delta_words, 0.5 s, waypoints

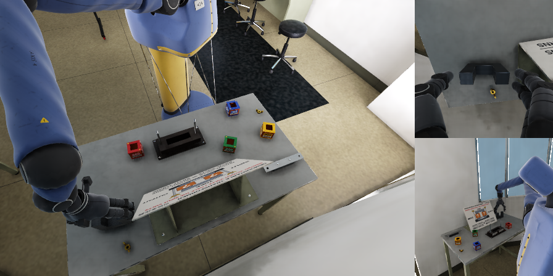R -314 684 124, 0 100 1, 98 0 19, 129, tips 0 -77 176, 15 75 178, -15 75 178. Base. Camera 783, 2 84 54, 100 -3 0

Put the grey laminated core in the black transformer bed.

R down 18 away 1 tipaway 0 close 1t500500500i500501500m500501500 B500500500
